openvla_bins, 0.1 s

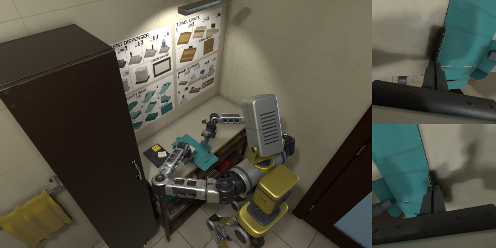R 135 139 1562, -25 84 48, 68 -20 70, 2. L 36 241 1456, 26 50 82, 68 -70 21, 2. Base. Camera 2032, 0 -72 -69

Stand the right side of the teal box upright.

128 128 128 128 128 128 0 128 128 128 128 128 128 0 128 128 128
